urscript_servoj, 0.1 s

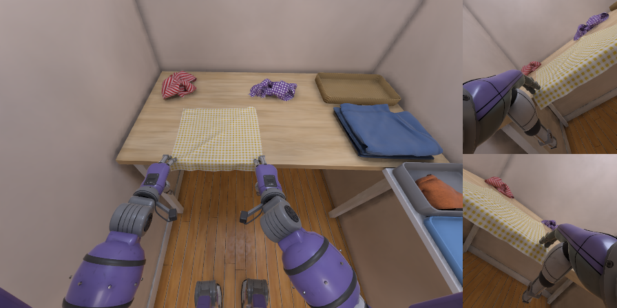R joints 10 19 -31 120 -37 -48 51, 428 -96 795, 46 0 -89, 89 0 46, 96, tips 15 -11 123, 24 105 125, 6 105 125, -10 40 66. L joints 1 13 -1 121 -2 -33 14, 433 214 794, 45 1 -89, -89 0 -45, 96, tips 15 11 123, 24 -106 124, 6 -104 125, -10 -40 66. Torso joints 444. Base. Head 0 54. Camera 154 0 1317, 58 0 -81, 0 -100 0
servoj([0.1754, 0.3234, -0.5403, 2.0921, -0.6446, -0.8427, 0.8858]) # right
rq_move(0) # right
set_thumb([0.015, -0.011, 0.123]) # right
set_index([0.024, 0.105, 0.125]) # right
set_middle([0.006, 0.105, 0.125]) # right
set_ring([-0.010, 0.040, 0.066]) # right
servoj([0.0105, 0.2191, -0.0220, 2.1137, -0.0384, -0.5810, 0.2479]) # left
rq_move(0) # left
set_thumb([0.015, 0.011, 0.123]) # left
set_index([0.024, -0.106, 0.124]) # left
set_middle([0.006, -0.104, 0.125]) # left
set_ring([-0.010, -0.040, 0.066]) # left
set_torso([0.444])
set_base([0.000, 0.000, 0.0000])
set_head([0.0001, 0.9499])

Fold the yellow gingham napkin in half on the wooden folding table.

servoj([0.1241, 0.2865, -0.5140, 2.0367, -0.8170, -0.7078, 0.9950]) # right
set_middle([0.006, 0.105, 0.126]) # right
set_ring([-0.010, 0.040, 0.065]) # right
servoj([-0.0255, 0.1911, -0.0137, 2.0611, -0.0917, -0.3990, 0.2774]) # left
set_thumb([0.015, 0.010, 0.123]) # left
set_ring([-0.010, -0.040, 0.065]) # left
set_base([0.000, 0.000, -0.0001])
